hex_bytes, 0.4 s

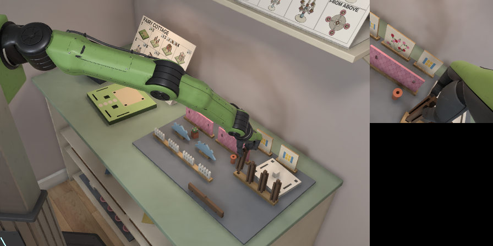R 218 909 926, -7 100 -2, 74 6 67, 5, tips 15 33 124, 16 62 125, 7 45 63, -10 43 56. Base. Camera 1859, 1 64 77, 100 -1 0

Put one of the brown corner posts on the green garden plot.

7DB82270585F8637D8FFF800800800800800800800800800800800800800800800
